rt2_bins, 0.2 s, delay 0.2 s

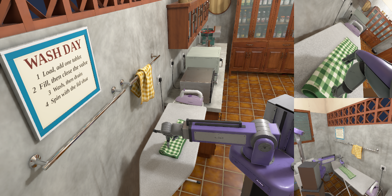R 341 -427 948, 1 -1 -100, -76 -66 0, 80, tips 15 0 122, 23 95 122, 6 95 123, -8 31 79, -18 32 71. Camera 845 493 1879, -32 -82 -48, -91 41 -9

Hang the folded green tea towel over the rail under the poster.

0 128 128 128 129 128 128 36 128 128 128 128 128 128 128 128 128 128 128 128 128 128 128
